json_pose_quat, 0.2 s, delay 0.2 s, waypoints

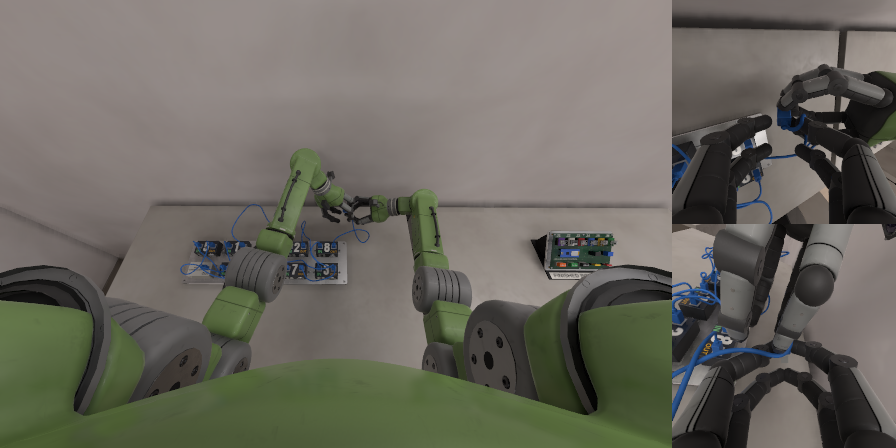R 545 -53 143, 18 86 -48, 94 -1 34, 6, tips 18 -10 145, 18 12 146, -18 4 145, -18 -5 145. L 517 -28 170, -8 -44 -90, -14 -89 44, 25, tips 18 20 145, 18 -21 147, -18 -21 146, -18 21 147. Base. Head 0 60. Camera 101 -1 839, 49 0 -87, 0 -100 0
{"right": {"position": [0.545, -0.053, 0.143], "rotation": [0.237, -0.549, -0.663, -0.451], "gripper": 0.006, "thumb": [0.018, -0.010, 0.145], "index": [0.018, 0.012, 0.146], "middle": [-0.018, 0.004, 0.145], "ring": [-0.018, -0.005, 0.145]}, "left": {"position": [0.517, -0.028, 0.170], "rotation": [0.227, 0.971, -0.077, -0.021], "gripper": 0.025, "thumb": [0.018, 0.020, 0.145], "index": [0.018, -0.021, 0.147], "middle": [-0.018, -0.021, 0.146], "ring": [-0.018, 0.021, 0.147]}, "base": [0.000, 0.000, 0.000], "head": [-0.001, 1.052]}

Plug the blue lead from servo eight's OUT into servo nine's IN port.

{"right": {"position": [0.543, -0.053, 0.145], "rotation": [0.233, -0.552, -0.663, -0.449], "gripper": 0.000, "thumb": [0.018, 0.018, 0.127], "index": [0.018, -0.029, 0.117], "middle": [-0.018, -0.034, 0.115], "ring": [-0.018, 0.033, 0.115]}, "left": {"position": [0.521, -0.030, 0.168], "rotation": [0.227, 0.971, -0.076, -0.019], "gripper": 0.028, "thumb": [0.019, 0.023, 0.147], "index": [0.018, -0.022, 0.147], "middle": [-0.018, -0.021, 0.147]}, "head": [-0.003, 1.053]}
